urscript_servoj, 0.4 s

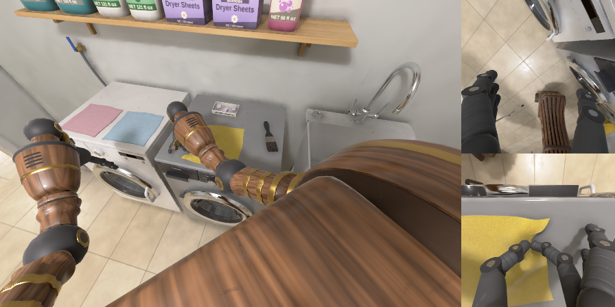R joints 45 -10 53 -6 -97 -44, 686 -135 23, 2 2 -100, 65 76 2, 0, tips 0 -23 144, 23 82 143, 0 -6 143, -23 82 143. L joints 49 0 57 0 -106 90, 700 237 89, 0 0 -100, 0 -100 0, 126, tips 0 76 145, 23 -74 147, 0 -74 147, -23 -74 147. Torso joints 807. Camera 117 -38 674, 54 -32 -78, -51 -86 0
servoj([0.7786, -0.1660, 0.9256, -0.1031, -1.6906, -0.7625]) # right
rq_move(255) # right
set_thumb([0.000, -0.023, 0.144]) # right
set_index([0.023, 0.082, 0.143]) # right
set_middle([0.000, -0.006, 0.143]) # right
set_ring([-0.023, 0.082, 0.143]) # right
servoj([0.8584, -0.0003, 0.9923, -0.0005, -1.8512, 1.5710]) # left
rq_move(0) # left
set_thumb([0.000, 0.076, 0.145]) # left
set_index([0.023, -0.074, 0.147]) # left
set_middle([0.000, -0.074, 0.147]) # left
set_ring([-0.023, -0.074, 0.147]) # left
set_torso([0.807])

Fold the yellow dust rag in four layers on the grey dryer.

servoj([0.5978, -0.0644, 1.3664, 0.1130, -1.8192, -0.7959]) # right
set_thumb([0.000, -0.012, 0.141]) # right
set_index([0.023, 0.078, 0.145]) # right
set_middle([0.000, -0.017, 0.137]) # right
set_ring([-0.023, 0.078, 0.145]) # right
servoj([0.8593, -0.0009, 0.9900, -0.0011, -1.8499, 1.5712]) # left
